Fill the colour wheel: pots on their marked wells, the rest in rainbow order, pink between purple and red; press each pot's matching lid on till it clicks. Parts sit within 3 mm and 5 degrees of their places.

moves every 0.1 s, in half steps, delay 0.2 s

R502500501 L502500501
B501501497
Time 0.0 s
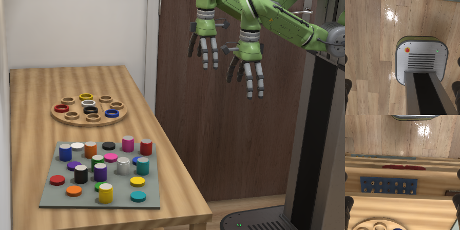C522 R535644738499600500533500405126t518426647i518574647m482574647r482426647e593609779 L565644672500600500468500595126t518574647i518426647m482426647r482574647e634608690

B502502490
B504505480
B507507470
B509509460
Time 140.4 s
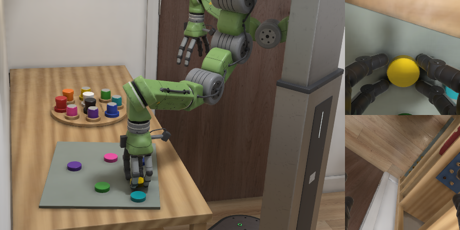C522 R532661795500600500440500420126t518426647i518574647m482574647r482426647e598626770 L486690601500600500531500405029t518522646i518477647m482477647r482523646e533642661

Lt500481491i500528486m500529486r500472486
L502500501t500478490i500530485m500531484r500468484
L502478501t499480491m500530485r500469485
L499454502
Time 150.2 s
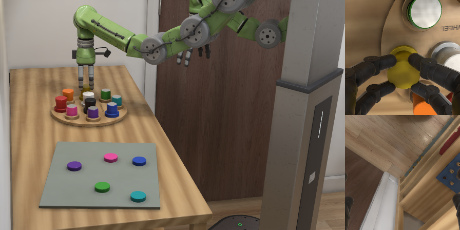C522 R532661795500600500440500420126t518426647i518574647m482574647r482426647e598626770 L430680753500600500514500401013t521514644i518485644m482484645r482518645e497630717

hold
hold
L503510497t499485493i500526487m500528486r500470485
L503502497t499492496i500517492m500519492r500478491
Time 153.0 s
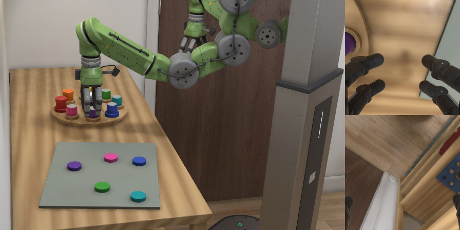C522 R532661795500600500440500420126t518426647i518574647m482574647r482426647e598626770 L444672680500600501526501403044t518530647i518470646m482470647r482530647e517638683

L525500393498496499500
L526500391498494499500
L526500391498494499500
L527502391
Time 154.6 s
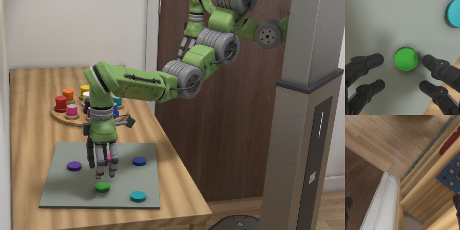C522 R532661795500600500440500420126t518426647i518574647m482574647r482426647e598626770 L463679592500600501538501408044t518530647i518470646m482470647r482530647e515632647

hold
hold
hold
hold
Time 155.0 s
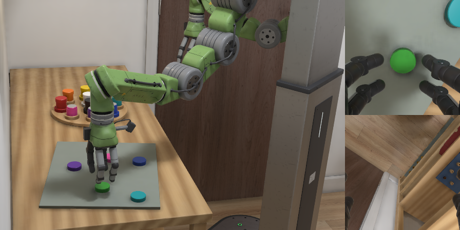C522 R532661795500600500440500420126t518426647i518574647m482574647r482426647e598626770 L463681591500600500539500408044t518530647i518470646m482470647r482530647e515633647

L501500503
hold
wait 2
L504516501
L504534501t500498500i500502500m500502500r500498500
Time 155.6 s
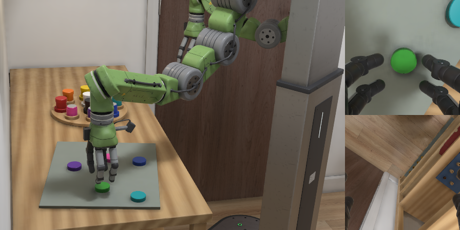C522 R532661795500600500440500420126t518426647i518574647m482574647r482426647e598626770 L463681592500600500539500408044t518530647i518470646m482470647r482530647e515633647

L503542499t500495499i500505499m500505499r500495499
L501536498t500497500i500502500m500502500r500498500
L503524499t500493500i500506500m500506500r500494500
L502512501t500489500i500510500m500511500r500490500
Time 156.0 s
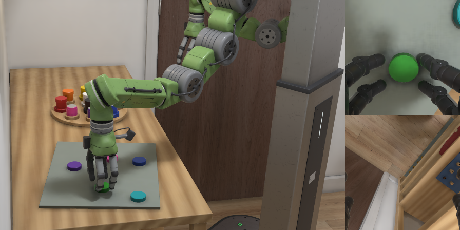C522 R532661795500600500440500420126t518426647i518574647m482574647r482426647e598626770 L463688592500600500539500408039t518527647i518472646m482473646r482528646e516635648

Lt500488500i500511500m500511500r500489500
L504506501t500494500i500510500m500510500r500490500
Lt500500499i500499500m500499500r500496500
Lt500490496i500512496m500513495r500489496
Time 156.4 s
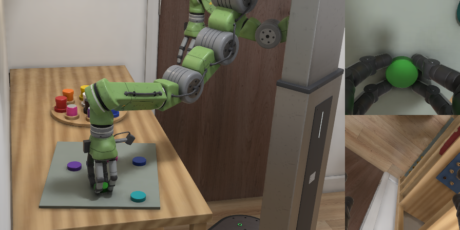C522 R532661795500600500440500420126t518426647i518574647m482574647r482426647e598626770 L463690591500600500539500408023t518519647i518480646m482480647r482520646e516636648

L503504503t500481492i500524489m500525489r500477489
L503482505t500475488i500534482m500535482r500468482
L502456513i500532483m500533483r500469483
L501430538500504500500r500470484
L498422568502506501500t499479490m500531484
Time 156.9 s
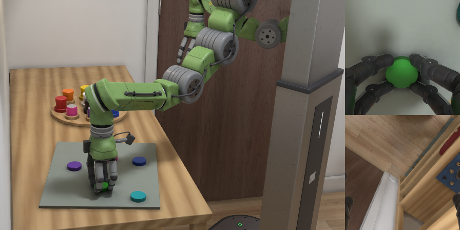C522 R532661795500600500440500420126t518426647i518574647m482574647r482426647e598626770 L463689592500600500539500408017t519515646i518482646m482483646r482516646e516636648

L493440590502508501500
L490468600501508498500
L490488606501508498500
L490496608503508499500
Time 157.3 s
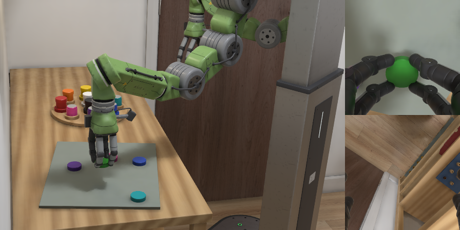C522 R532661795500600500440500420126t518426647i518574647m482574647r482426647e598626770 L462676604499600500536500407016t519515645i518483645m482483646r482516645e517635654

L491500610503506499500
L492500613503506499500
L492498615502508501500
L492496613502508501500
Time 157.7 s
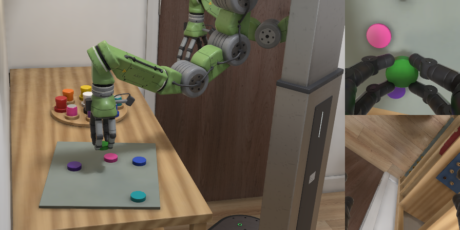C522 R532661795500600500440500420126t518426647i518574647m482574647r482426647e598626770 L459674626500600499531500405016t520515645i518483645m482483646r482516645e521638666

L494494613503508499500
L493492611503508499500
L492494608502508501500
L491498604502506501500
